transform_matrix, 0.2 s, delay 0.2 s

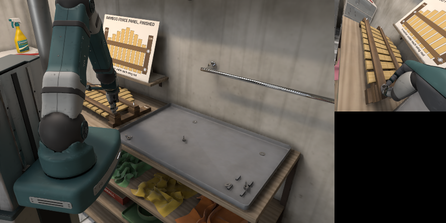R -26 533 91, 0 0 -100, -13 99 0, 3, tips 15 34 124, 16 59 126, 7 45 63. Base. Camera 423 -521 650, -16 87 -46, 98 18 0
matrix: -0.991 -0.133 0.001 -0.026 -0.133 0.991 0.001 0.533 -0.001 0.001 -1.000 0.091; gripper: 0.003; thumb: 0.015 0.034 0.124; index: 0.016 0.059 0.126; middle: 0.007 0.045 0.063
base: 0.000 0.000 0.000

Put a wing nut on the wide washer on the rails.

matrix: -0.991 -0.134 0.000 -0.026 -0.134 0.991 0.001 0.533 0.000 0.001 -1.000 0.086; thumb: 0.015 0.033 0.125; index: 0.016 0.060 0.126; middle: 0.007 0.045 0.062
